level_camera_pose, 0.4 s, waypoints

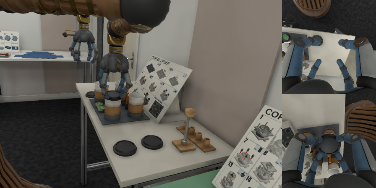R -99 309 896, -1 100 7, -88 -4 48, 69, tips 0 -43 178, 46 -1 179, 1 46 178, -45 1 179. L -329 246 1267, 1 100 0, -97 1 24, 92, tips 0 56 179, 56 0 179, 0 -56 179, -56 0 179. Base. Camera 453, 3 33 94, 100 -9 0
R475577474499600507412496548069t500500500i500500500m500500500r500500500 L418561567501600500403501524092t500500500i500500500m500500500r500500500 B500500500

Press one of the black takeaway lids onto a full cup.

R475578475499600506412496548055t500513495i476501491m499479492r523499491
